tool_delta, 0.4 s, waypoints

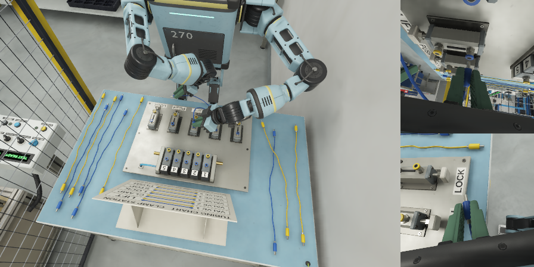R -108 848 731, -70 71 -9, -12 0 99, 11. L -9 817 544, -68 70 23, -33 -1 -95, 11. Base. Camera 911, 1 86 51, 100 -1 0

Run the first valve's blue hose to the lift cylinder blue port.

R500500500500500500489 L509500509500500500489
